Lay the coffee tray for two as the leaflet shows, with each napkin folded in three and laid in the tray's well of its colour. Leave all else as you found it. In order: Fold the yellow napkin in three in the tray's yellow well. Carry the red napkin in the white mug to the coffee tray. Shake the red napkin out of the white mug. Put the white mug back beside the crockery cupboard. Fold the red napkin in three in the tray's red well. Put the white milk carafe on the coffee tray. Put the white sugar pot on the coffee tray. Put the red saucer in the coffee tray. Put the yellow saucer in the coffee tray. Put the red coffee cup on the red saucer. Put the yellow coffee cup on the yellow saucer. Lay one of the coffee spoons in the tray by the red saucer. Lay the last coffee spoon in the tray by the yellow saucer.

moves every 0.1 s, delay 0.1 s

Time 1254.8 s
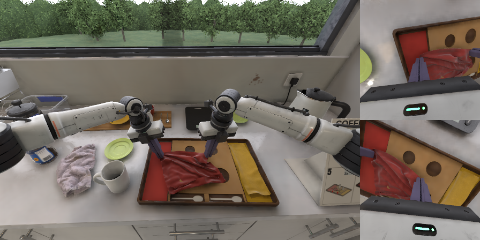C539 R531623339489599504596510526002e597559290 L481631342528596498596472496001e413552287 E497539

R500500500500500500509
R500500500500500500497 L500500500
hold
hold
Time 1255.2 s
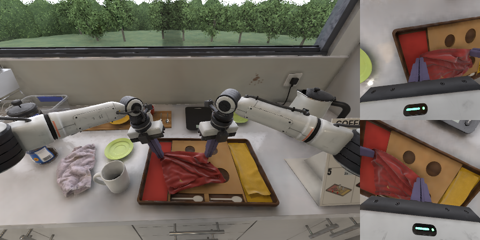C539 R531623339489599504596510526002e597559290 L481631342528596498596472496001e413552287 E497539

R500500500500500500509
R500500500500500500497
hold
hold
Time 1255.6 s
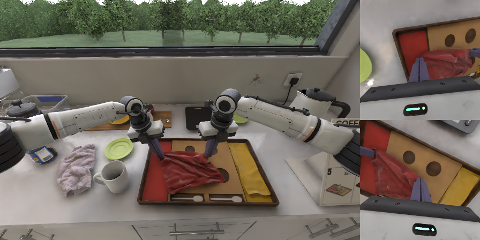C539 R531623339489599504596510526002e597559290 L481631342528596498596472496001e413552287 E497539

hold
hold
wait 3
R501500502499501501500 L501499501
R502500504499502502500 L502498503501499500500
